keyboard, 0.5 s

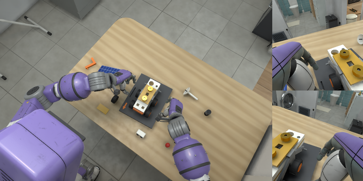R 139 966 266, -33 92 19, 50 0 87, 33, tips 15 13 124, 15 79 125, 6 43 74, -10 40 66. L -23 946 363, 31 93 -19, -51 -1 -86, 33, tips 15 -14 125, 15 -80 126, 6 -44 75, -10 -40 66. Base. Camera 1058, 0 94 34, 100 0 0

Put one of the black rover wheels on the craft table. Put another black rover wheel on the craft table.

R> a21 f6 w27 L> d20 f22 s1
